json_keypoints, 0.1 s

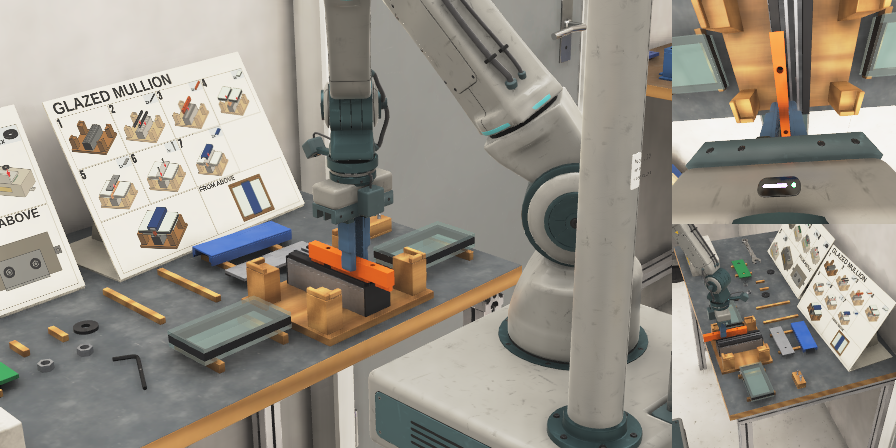R 450 -28 940, 0 1 -100, 2 -100 -1, 13. Base. Camera -609 947 1558, 70 -62 -36, -67 -74 -3
{"arm": {"points": [450.0, -29.1, 1060.3, 449.6, -12.1, 940.4, 450.2, -44.9, 940.3]}, "base": [0.0, 0.0, 0.000]}

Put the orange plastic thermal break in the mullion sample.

{"arm": {"points": [450.5, -29.1, 1067.2, 450.2, -18.5, 947.3, 450.6, -38.5, 947.2]}}
